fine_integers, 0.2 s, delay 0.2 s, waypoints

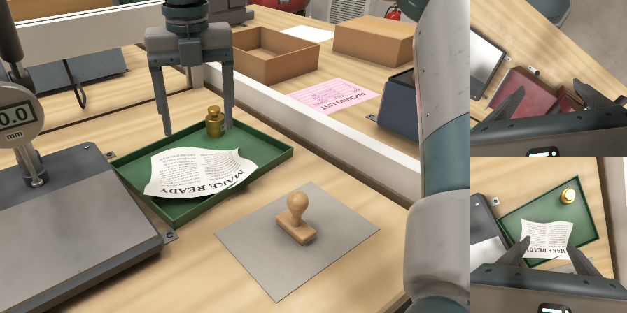R 380 -644 104, 0 0 -100, -95 -30 0, 96. L 678 -79 245, 0 0 -100, 0 100 0, 128. Camera 213 -121 409, 16 -81 -57, -98 -17 -3
38030,-64438,10351,25334,-18521,38,9600,67761,-7911,24514,16,-31380,-32,12800

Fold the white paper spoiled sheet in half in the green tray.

38404,-62388,4269,25858,-17845,3,9600,67783,-7929,24513,18,-31399,-14,12800
